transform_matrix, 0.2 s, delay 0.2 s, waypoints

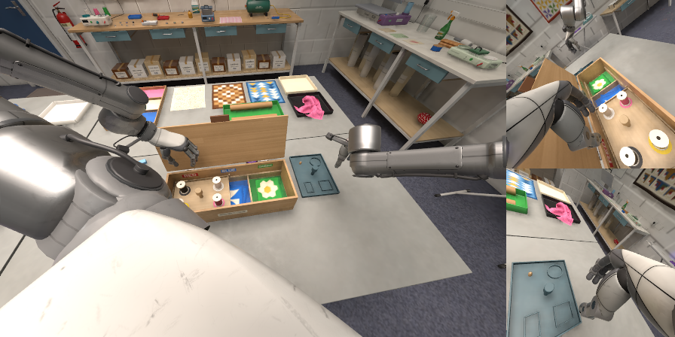R 686 16 190, -1 4 -100, 100 -5 -1, 47, tips 13 19 134, 25 82 135, 7 83 135, -11 83 131. L 287 486 232, 0 0 -100, -71 71 0, 42, tips 14 -21 134, 25 -80 135, 7 -80 135, -11 -81 131. Base. Head 36 53. Camera 115 47 721, 49 35 -80, 58 -81 0
right matrix: 0.050 0.999 -0.005 0.686 0.998 -0.050 0.038 0.016 0.038 -0.007 -0.999 0.190; gripper: 0.047; thumb: 0.013 0.019 0.134; index: 0.025 0.082 0.135; middle: 0.007 0.083 0.135; ring: -0.011 0.083 0.131
left matrix: -0.709 -0.706 -0.003 0.287 -0.706 0.709 0.003 0.486 0.000 0.004 -1.000 0.232; gripper: 0.042; thumb: 0.014 -0.021 0.134; index: 0.025 -0.080 0.135; middle: 0.007 -0.080 0.135; ring: -0.011 -0.081 0.131
base: 0.000 0.000 0.000
head: 0.620 0.919

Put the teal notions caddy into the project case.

right matrix: 0.042 0.999 0.001 0.702 0.999 -0.042 0.011 0.078 0.011 0.001 -1.000 0.155; middle: 0.007 0.084 0.135
left matrix: -0.708 -0.706 -0.002 0.287 -0.706 0.708 0.003 0.486 -0.001 0.004 -1.000 0.232; gripper: 0.043; index: 0.025 -0.081 0.135
base: 0.000 -0.001 -0.001
head: 0.617 0.920
